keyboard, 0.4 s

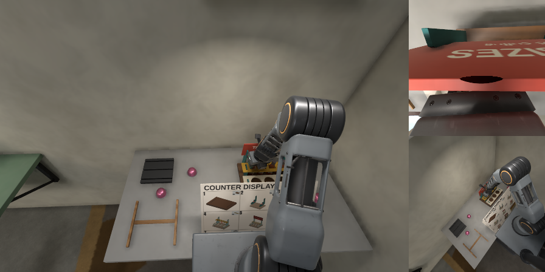R 242 721 486, -5 97 24, 98 0 18, 32. Base. Camera 1620, 0 73 68, 100 0 0

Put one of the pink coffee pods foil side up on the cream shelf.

> r17
